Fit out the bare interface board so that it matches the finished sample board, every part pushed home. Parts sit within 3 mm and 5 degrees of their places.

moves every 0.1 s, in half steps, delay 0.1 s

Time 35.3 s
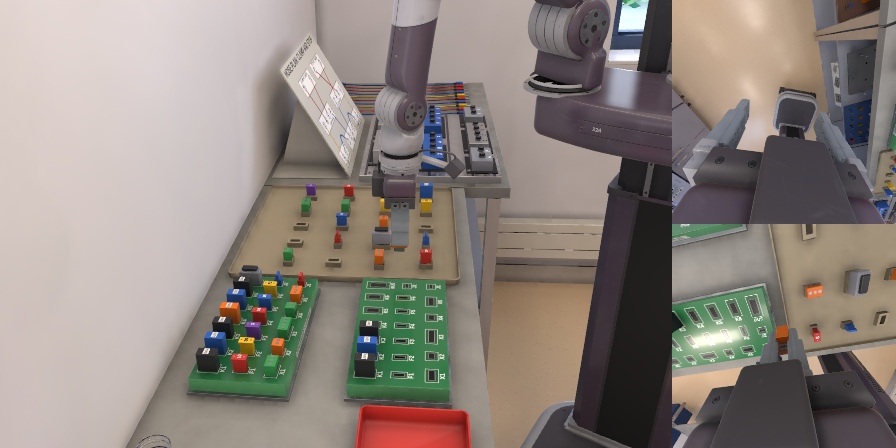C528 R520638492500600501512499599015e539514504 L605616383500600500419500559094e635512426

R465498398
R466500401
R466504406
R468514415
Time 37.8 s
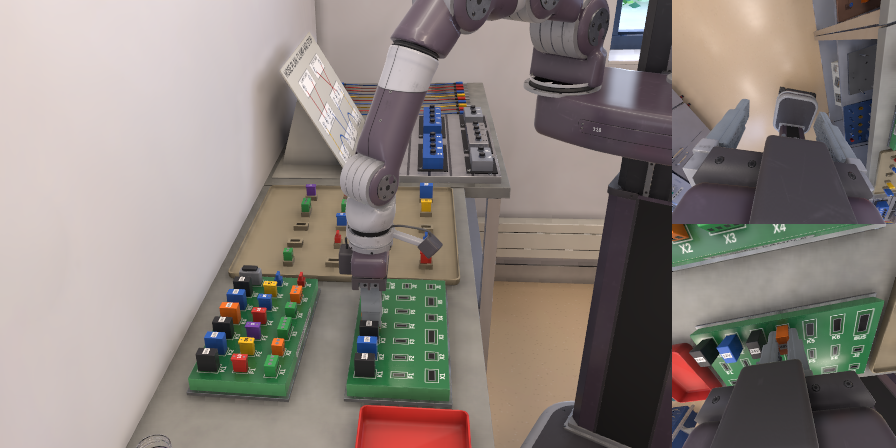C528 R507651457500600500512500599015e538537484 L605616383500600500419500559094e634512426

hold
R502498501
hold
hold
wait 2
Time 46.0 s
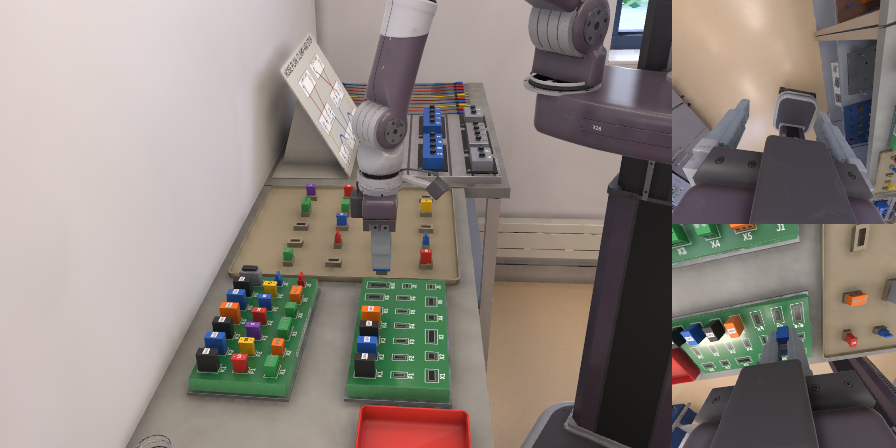C528 R512639475500600501512499599015e538519495 L604616383500600500419500559094e635512426

R485530451
R493532477
R499526493
R501516498
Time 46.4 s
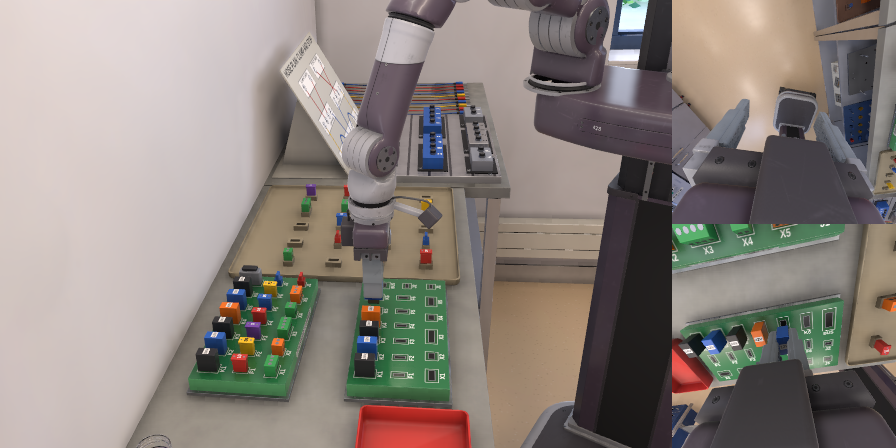C528 R509645466500600501512499599015e537527489 L604616383500600500419500559094e635512426

hold
hold
hold
R501502503
R500506504
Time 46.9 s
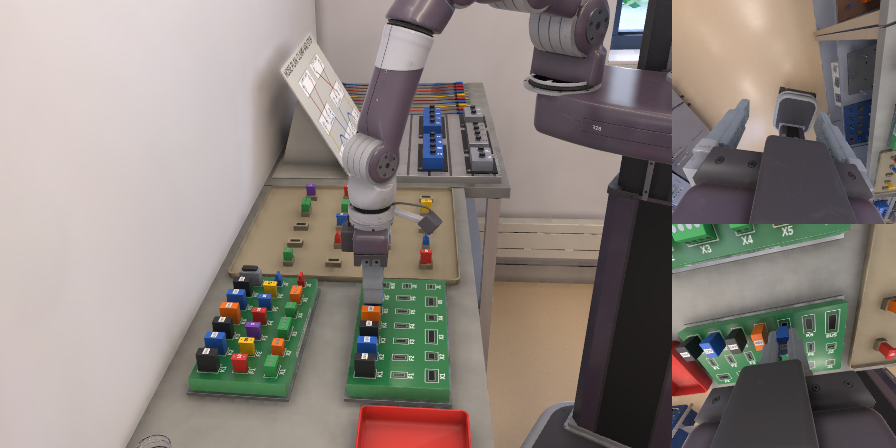C528 R508647466500600500512500599015e537529488 L605616383500600500419500559094e635512426

R501512503
R502518501
R500522500499500502500
R502524501
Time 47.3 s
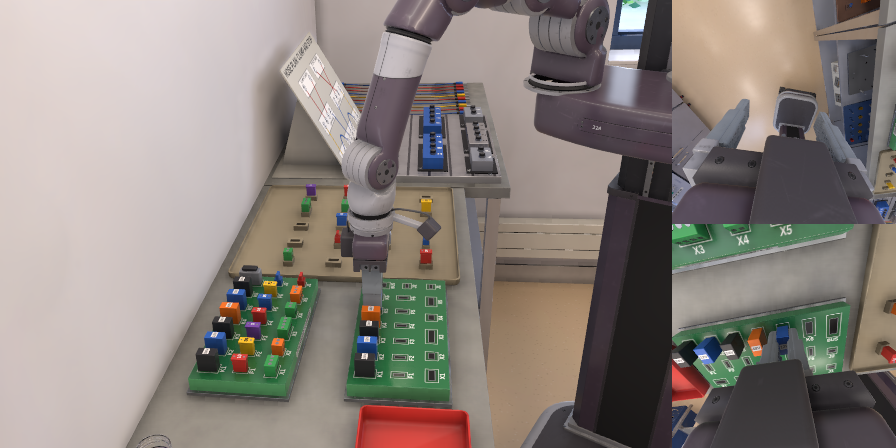C528 R508650466500600500512500599015e536532488 L605615383500600500419500559094e635512426

R502520501
R502514501
R502508501
R502502501
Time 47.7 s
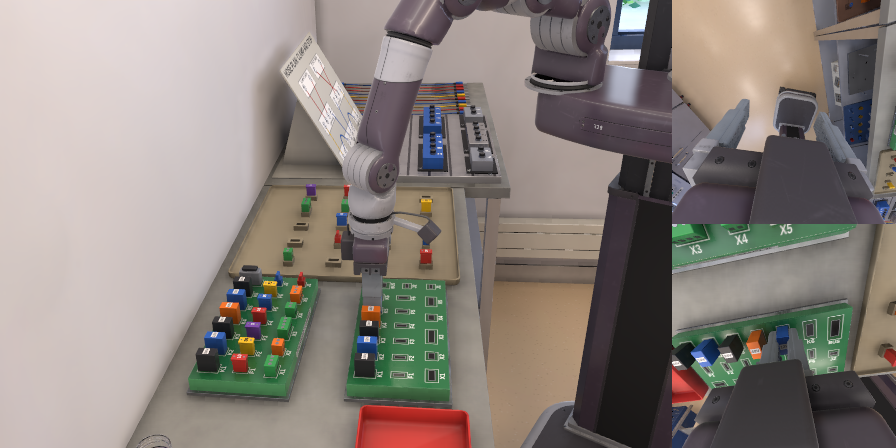C528 R508651466500600500512500599015e535533488 L605616383500600500419500559094e634512426

R502500501
hold
hold
R502498501
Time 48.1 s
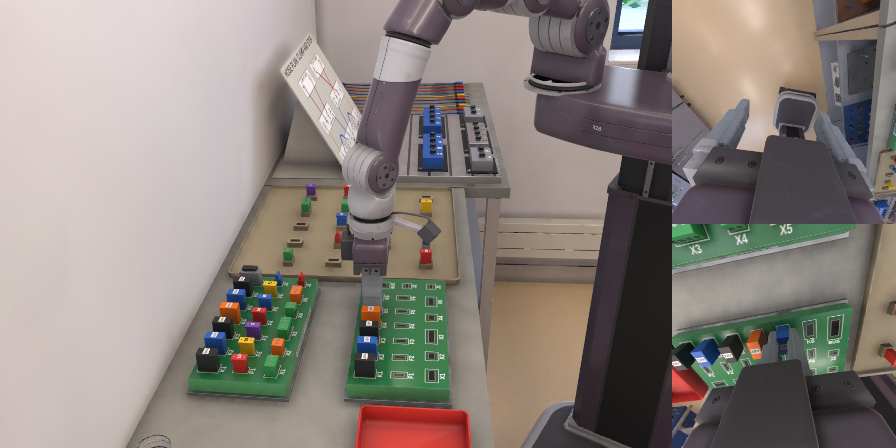C528 R508651466500600500512500599015e536533488 L605616383500600500419500559094e635512426

hold
hold
hold
R502498501500500500515
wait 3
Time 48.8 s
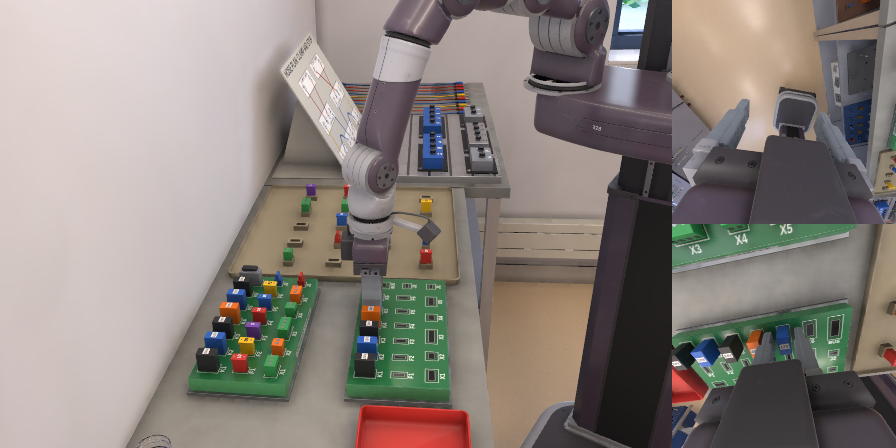C528 R508651466500600500512500599030e536533488 L605616383500600500419500559094e635512426

R502488501
R502464501
R504450515
R506454549
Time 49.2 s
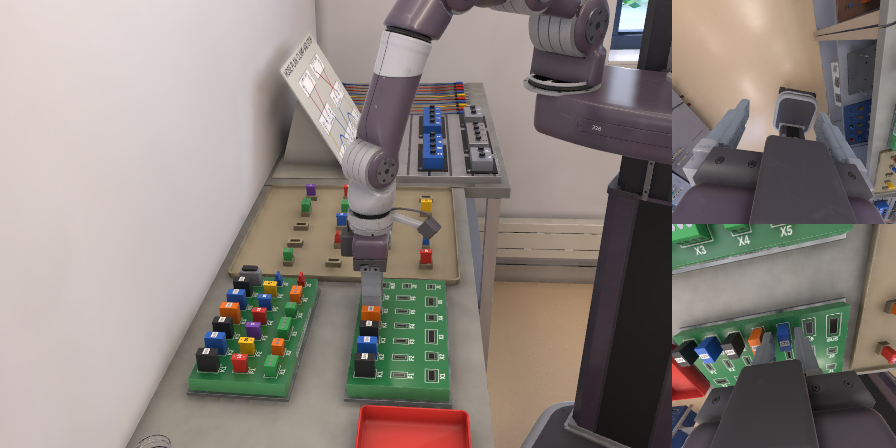C528 R508646466500600500512500599030e537527489 L604616383500600500419500559094e635512426

R510468581
R515482603
R517492613
R518498616
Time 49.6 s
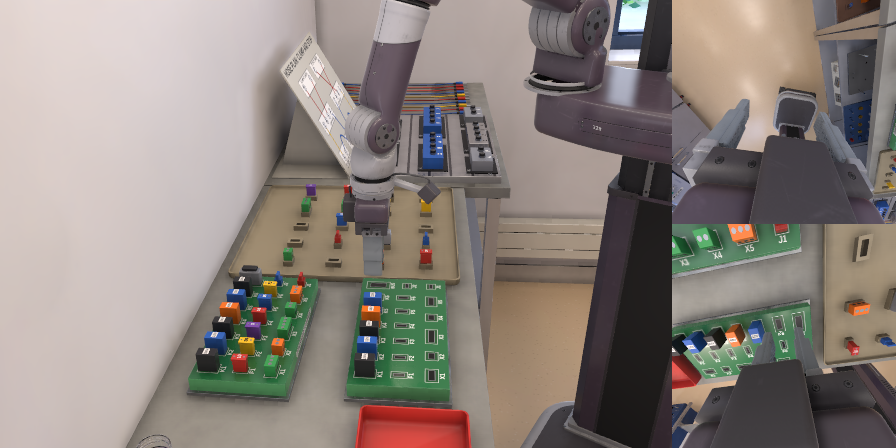C528 R510640485500600500512501599030e535519501 L605616383500600500419500559094e635512426

R519500614
R519500614
R519502614
R519502614
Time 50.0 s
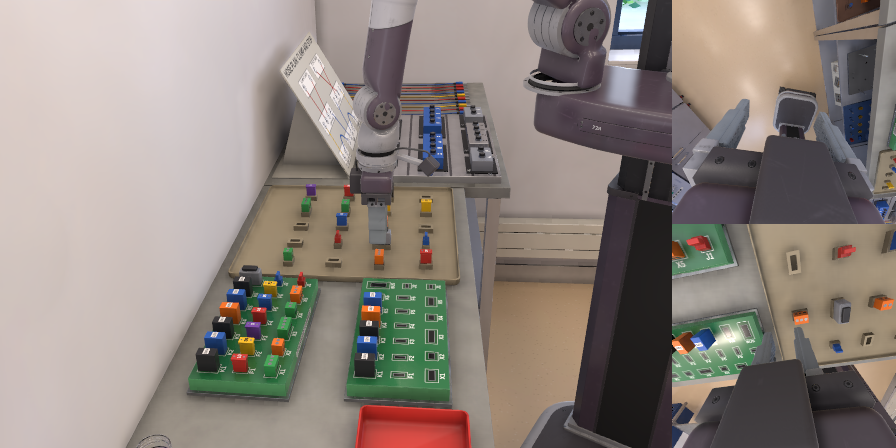C528 R513640509500600499512501599030e532516517 L604616383500600500419500559094e635512426

R518502616
R520500616
R519500614
R518500611
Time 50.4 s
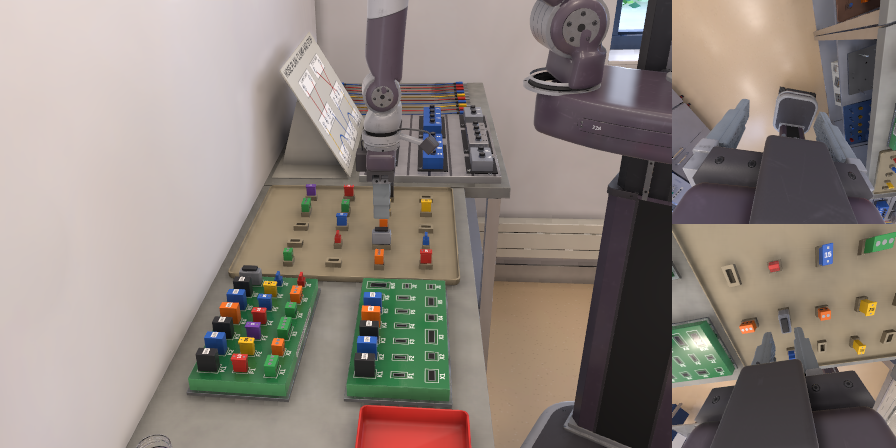C528 R516641534500600500512500599030e531515537 L604616383500600500419500559094e635512426

R515498612
R514498614
R514502614
R514508616
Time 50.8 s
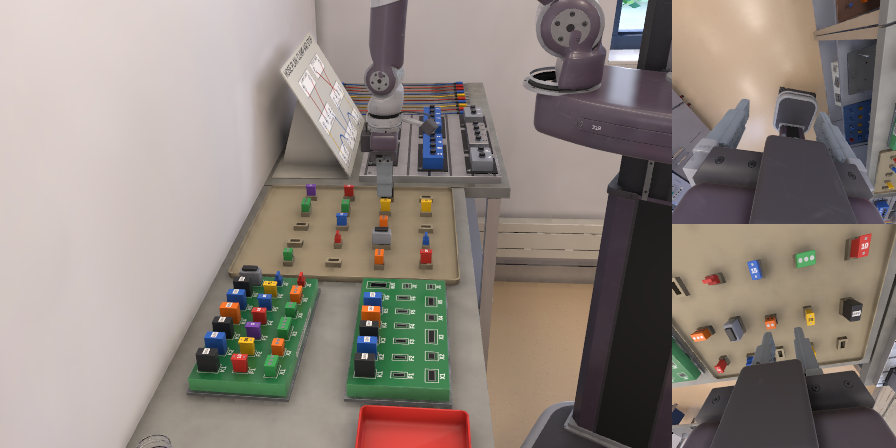C528 R519641555500600499512501599030e533515551 L604616383500600500419500559094e635512426

R515514608
R514522585
R510526560
R506522531
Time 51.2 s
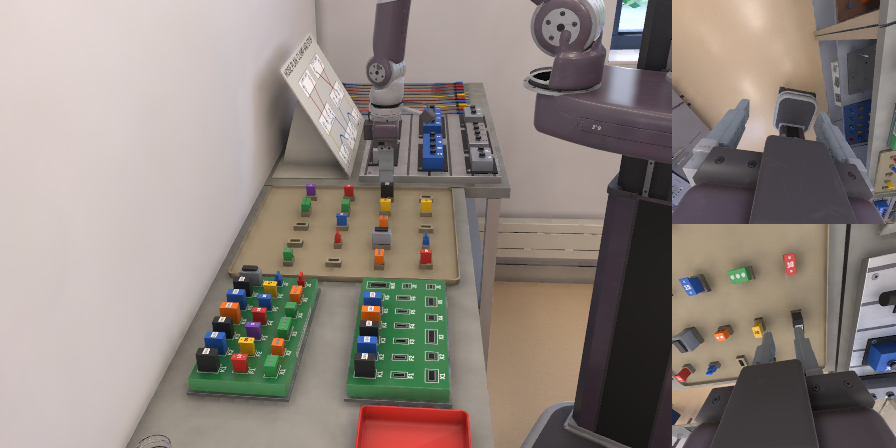C528 R521644576500600499512501599030e537520568 L604615384500600500419500559094e634512426

R503514512
hold
hold
hold
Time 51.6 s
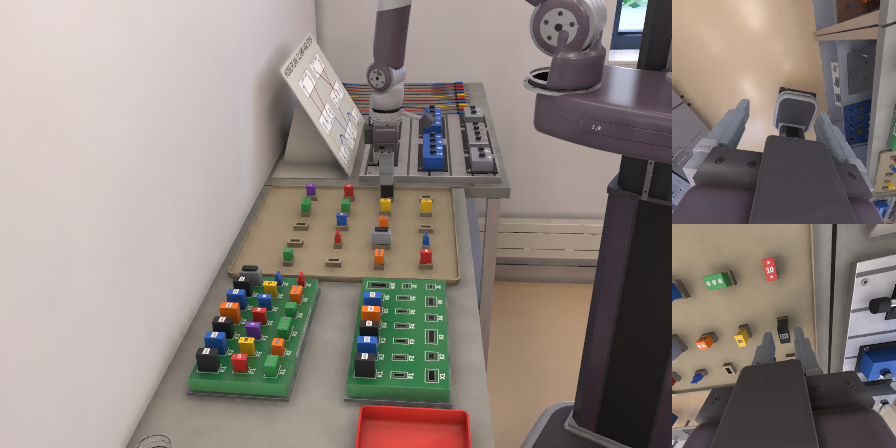C528 R521648580500600500512500599030e537523571 L604616383500600500419500559094e634512426

R503516499
R503534499
R503534499
R503522499
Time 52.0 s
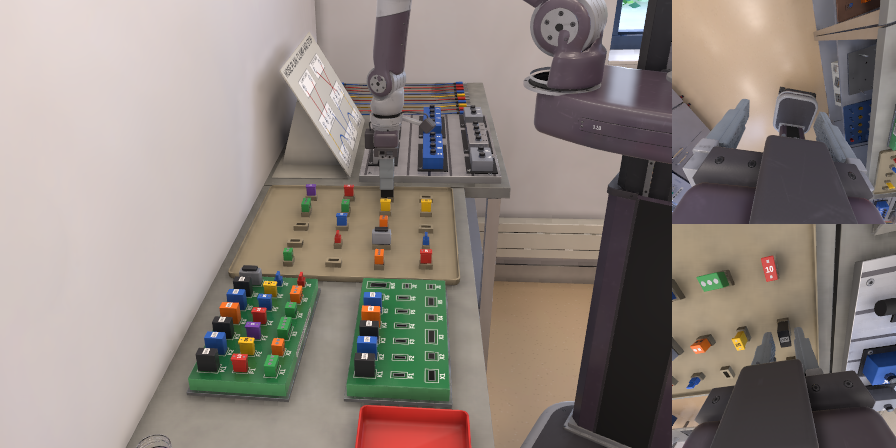C528 R521652580500600500512500599030e535527572 L604616383500600500419500559094e634512426

R504510500
hold
hold
hold
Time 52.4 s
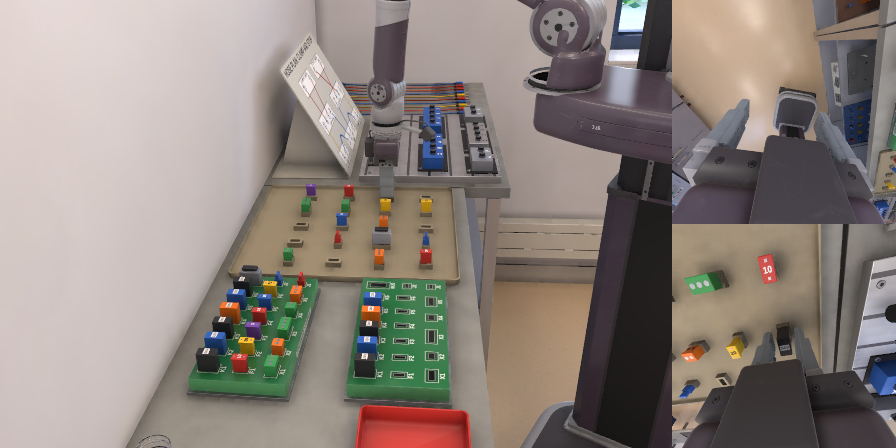C528 R521655580500600500512500599030e534530572 L604616383500600500419500559094e635512426

R502498501500500500470
hold
hold
R503498499
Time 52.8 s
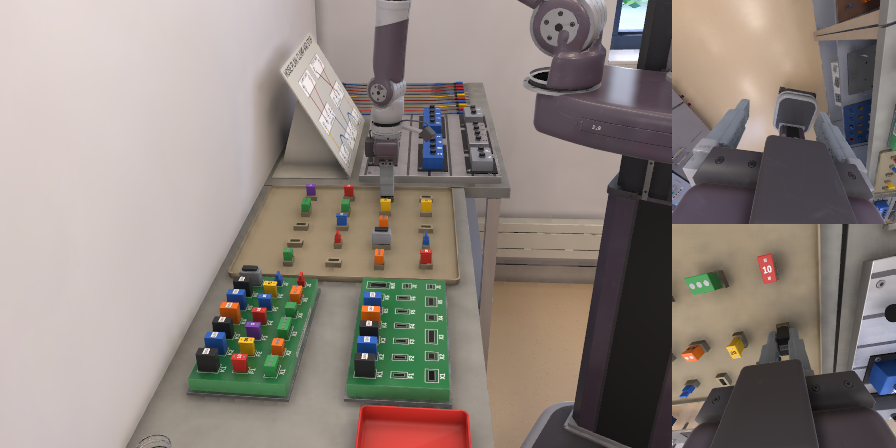C528 R521655580500600500512500599015e534530572 L604616383500600500419500559094e634512426

R503494499
R503478499
R502458496
R501438487
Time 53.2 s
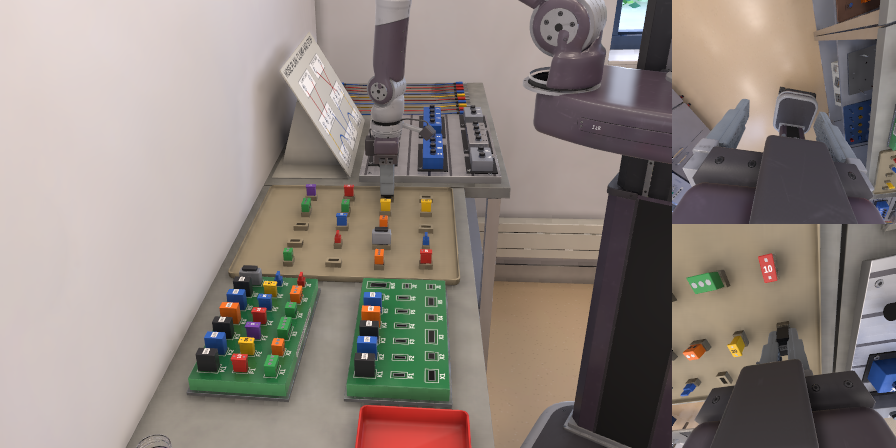C528 R521652580500600500512500599015e536525571 L604616384500600500419500559094e634512426

R502428472
R498440442
R488462414
R486482399
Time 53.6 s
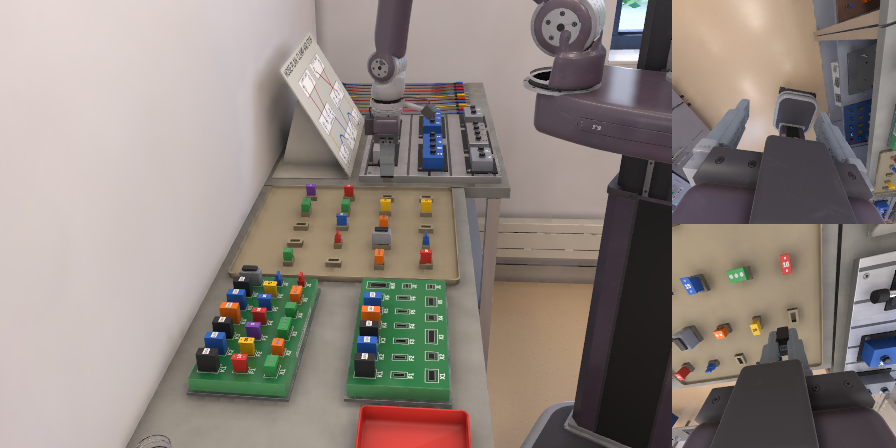C528 R521640573500600501512499599015e538515564 L605616383500600500419500559094e635512426

R486492395
R489498394
R490500395
R489500392
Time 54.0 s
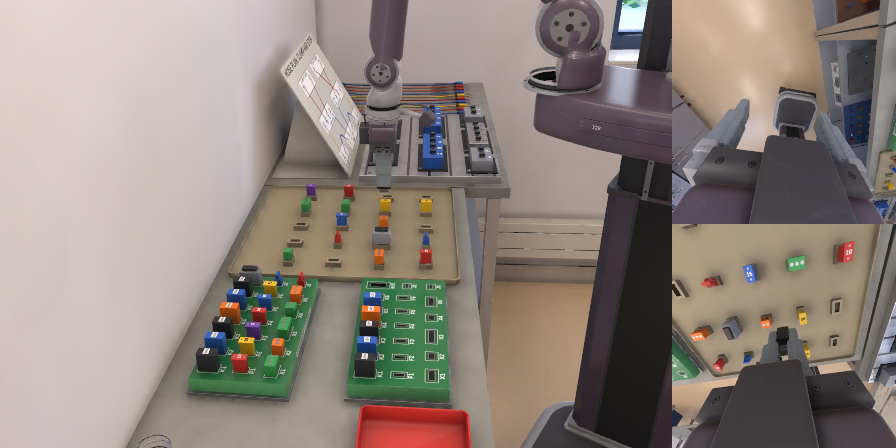C528 R518638551500600501512499599015e534513547 L604616383500600500419500559094e634512426

R487500389
R487500387
R490500390
R489500392
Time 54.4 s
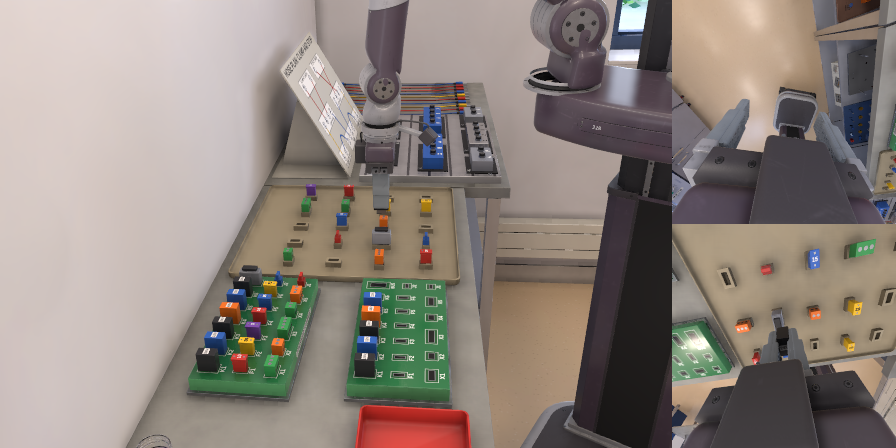C528 R515638528500600501512499599015e532513529 L604616383500600500419500559094e635512426

R489500392
R489498394
R488498396
R484498394
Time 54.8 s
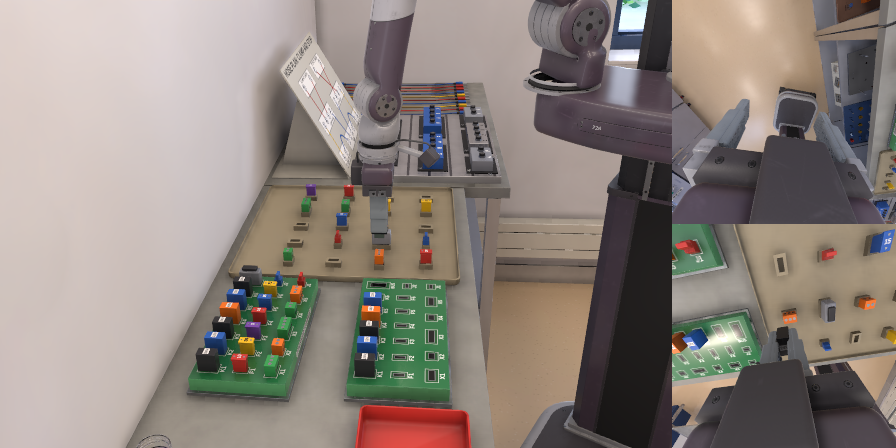C528 R513638505500600501512499599015e534515512 L604616383500600500419500559094e635512426

R483502396
R488514405
R490524419
R494532449
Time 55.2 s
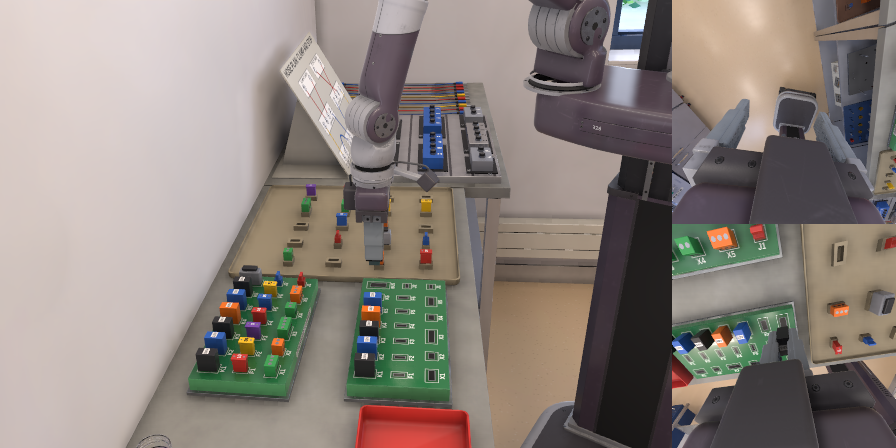C528 R510639483500600501512499599015e536520498 L604616383500600500419500559094e635512426

R499532478
R502524495
R504514500
R502506501
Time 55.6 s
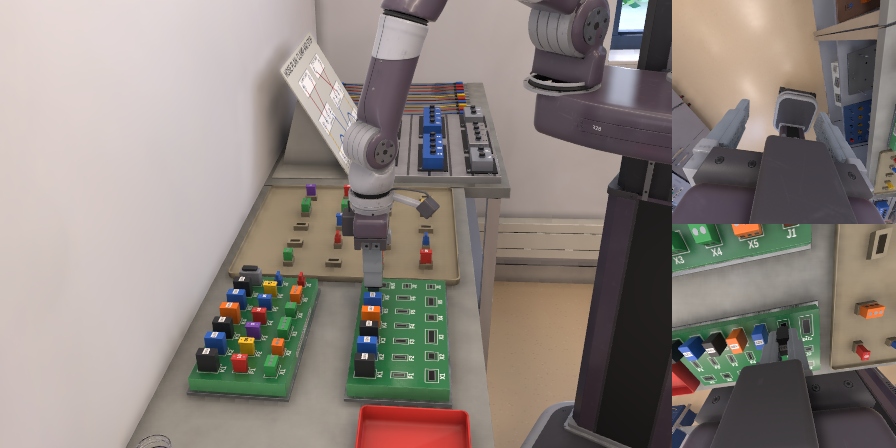C528 R509646476500600500512499599015e536526494 L604616383500600500419500559094e635512426

hold
R502498501
hold
hold
R504502502
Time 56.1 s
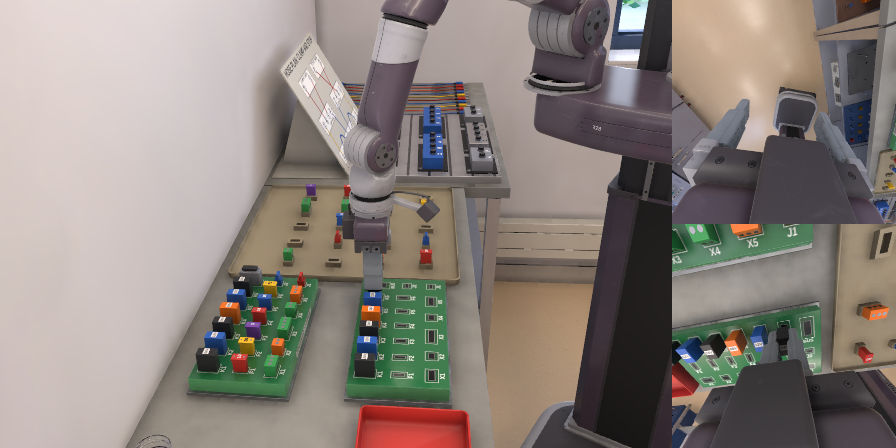C528 R509647476500600500512500599015e535527493 L605616383500600500419500559094e635512426

R505508502
R504514502
R502518501
R502520501
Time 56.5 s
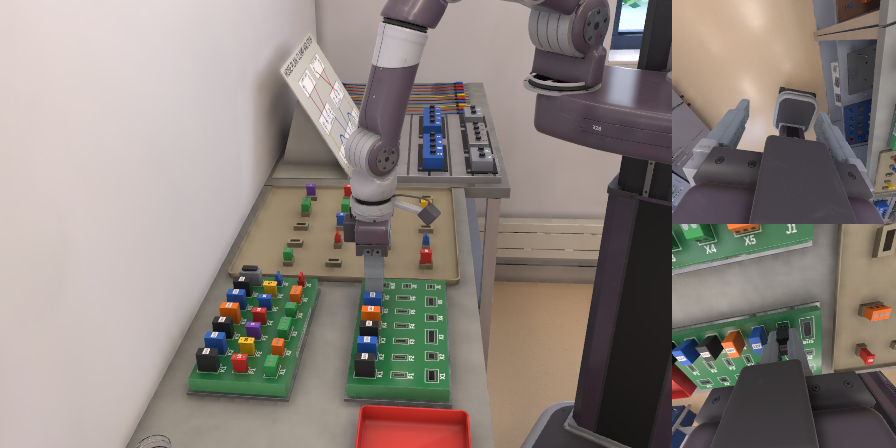C528 R509649476500600500512500599015e535529493 L605616383500600500419500559094e635512426

R502524501
R502520501
hold
R502508501
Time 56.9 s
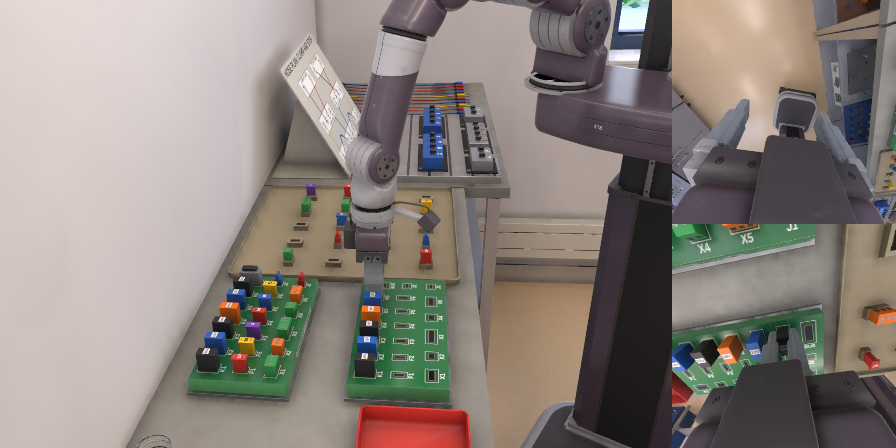C528 R509651476500600500512500599015e534531493 L605615384500600500419500559094e634512426

R502500501
hold
hold
hold
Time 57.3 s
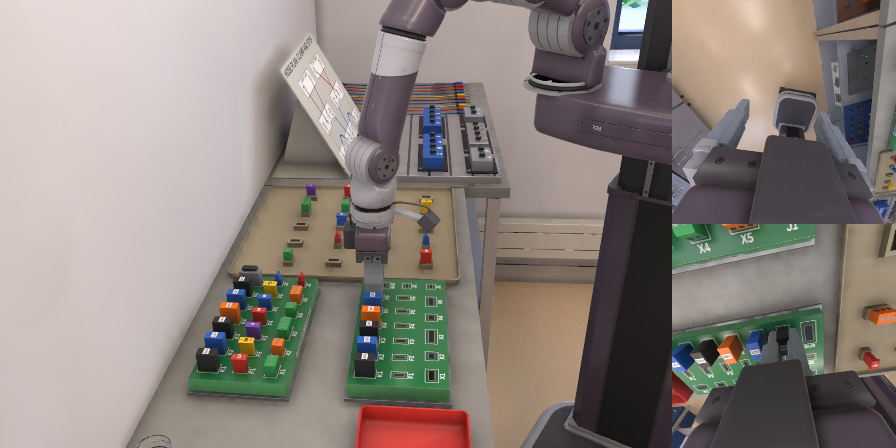C528 R509651476500600500512500599015e534531493 L604616383500600500419500559094e635512426

hold
R502500501500500500515
hold
hold
